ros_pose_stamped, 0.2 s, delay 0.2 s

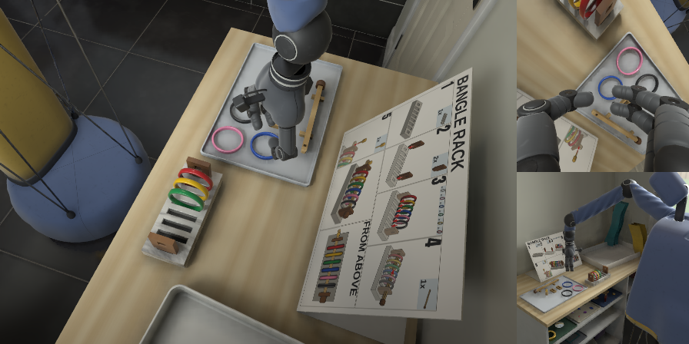R 801 -62 108, -11 7 -99, -68 73 13, 26, tips 0 -25 159, 15 23 160, -15 23 160. Base. Camera 900 -469 678, -13 48 -86, 93 36 6
pose: {position: {x: 0.8008, y: -0.0623, z: 0.1078}, orientation: {x: 0.366, y: -0.928, z: -0.052, w: 0.041}}
gripper: {position: 0.0258}
thumb: {thumb_x: 0.0000, thumb_y: -0.0254, thumb_z: 0.1585}
index: {index_x: 0.0152, index_y: 0.0228, index_z: 0.1597}
middle: {middle_x: -0.0152, middle_y: 0.0229, middle_z: 0.1598}
base: {forward: 0.0000, left: 0.0000, turn_left: 0.000}

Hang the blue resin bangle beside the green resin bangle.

pose: {position: {x: 0.8133, y: -0.0409, z: 0.0935}, orientation: {x: 0.493, y: -0.870, z: -0.013, w: 0.009}}
gripper: {position: 0.0172}
thumb: {thumb_x: 0.0000, thumb_y: -0.0212, thumb_z: 0.1585}
index: {index_x: 0.0152, index_y: 0.0195, index_z: 0.1597}
middle: {middle_x: -0.0152, middle_y: 0.0196, middle_z: 0.1598}
